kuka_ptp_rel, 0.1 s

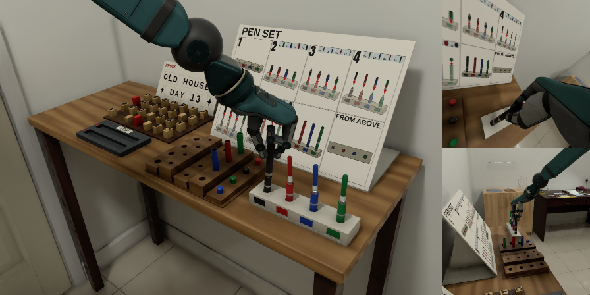R joints 22 37 95 12 13, 657 -216 921, 5 13 -99, 84 -54 -2, 1, tips 16 35 125, 16 57 126, 7 45 63. Torso joints 605. Camera 322 -692 1257, 39 78 -48, 88 -48 -7

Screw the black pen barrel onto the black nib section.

PTP_REL {A1 -0.48, A2 -0.31, A3 0.63, A4 -1.17, A5 -3.36}
GRIP(0.0)
